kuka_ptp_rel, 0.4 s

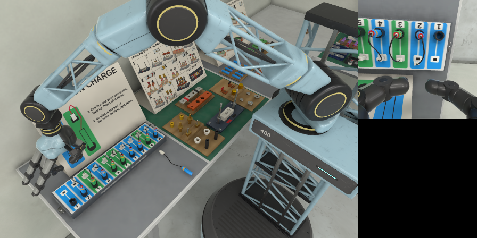R joints 30 52 -13 82 16 47 -56, 689 -481 140, 4 1 -100, 99 12 4, 23, tips 0 -24 158, 30 125 157, 0 22 160, -30 125 157. Torso joints 580. Base. Camera 779 184 915, -48 -52 -70, -74 67 1

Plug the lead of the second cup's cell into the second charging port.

PTP_REL {A1 -0.88, A2 0.93, A3 -0.20, A4 0.96, A5 -0.63, A6 -3.37, A7 -0.08}
GRIP(22.7)
